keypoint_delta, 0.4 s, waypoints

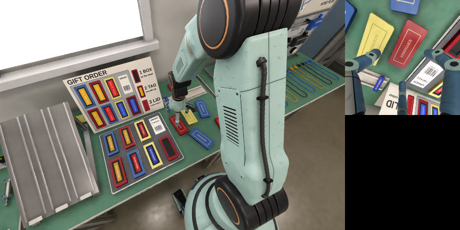R 27 620 417, 0 100 0, -90 0 -45, 95, tips 0 -56 147, 48 27 147, -48 27 147. Base. Head -28 56. Camera 1516, 0 83 56, 100 0 0

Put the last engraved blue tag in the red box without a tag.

R510497572505500503496501500t500500500i500501500m500500500
